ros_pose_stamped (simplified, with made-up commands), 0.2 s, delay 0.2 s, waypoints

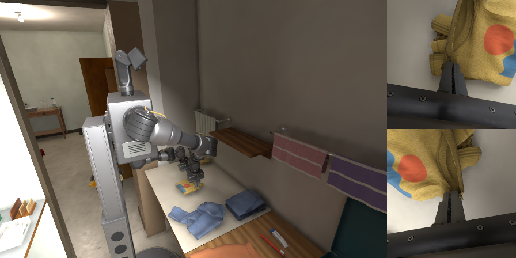R 413 78 62, 11 16 -98, 99 -1 11, 3. L 416 208 68, 27 -11 -96, -96 -4 -27, 2. Base. Camera 0 -971 874, 34 88 -33, 92 -38 -5
right_pose: {position: {x: 0.4129, y: 0.0777, z: 0.0624}, orientation: {x: -0.706, y: -0.702, z: -0.095, w: 0.018}}
right_gripper: {position: 0.0035}
left_pose: {position: {x: 0.4161, y: 0.2084, z: 0.0682}, orientation: {x: -0.706, y: 0.692, z: -0.139, w: 0.056}}
left_gripper: {position: 0.0019}
base: {forward: 0.0000, left: 0.0000, turn_left: 0.000}

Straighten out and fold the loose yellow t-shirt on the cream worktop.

right_pose: {position: {x: 0.4086, y: 0.0841, z: 0.1060}, orientation: {x: -0.692, y: -0.709, z: -0.133, w: -0.013}}
right_gripper: {position: 0.0000}
left_pose: {position: {x: 0.4058, y: 0.2163, z: 0.1083}, orientation: {x: -0.714, y: 0.665, z: -0.188, w: 0.112}}
left_gripper: {position: 0.0000}
base: {forward: 0.0000, left: 0.0000, turn_left: 0.001}
